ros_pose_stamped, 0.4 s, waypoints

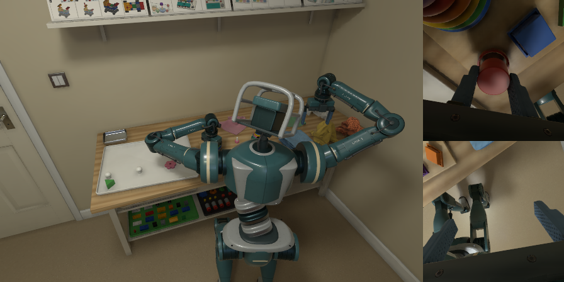R 285 -303 289, 0 0 -100, 0 -100 0, 110. L 319 208 69, 0 0 -100, -67 -75 0, 41. Base. Camera -729 186 909, 81 2 -59, 1 -100 -1
right_pose: {position: {x: 0.2853, y: -0.3035, z: 0.2891}, orientation: {x: 1.000, y: -0.001, z: 0.000, w: 0.000}}
right_gripper: {position: 0.1100}
left_pose: {position: {x: 0.3189, y: 0.2077, z: 0.0689}, orientation: {x: -0.935, y: 0.356, z: -0.001, w: 0.001}}
left_gripper: {position: 0.0409}
base: {forward: 0.0000, left: 0.0000, turn_left: 0.000}

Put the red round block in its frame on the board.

left_pose: {position: {x: 0.3189, y: 0.2077, z: 0.0619}, orientation: {x: -0.934, y: 0.356, z: -0.002, w: 0.001}}
left_gripper: {position: 0.0370}
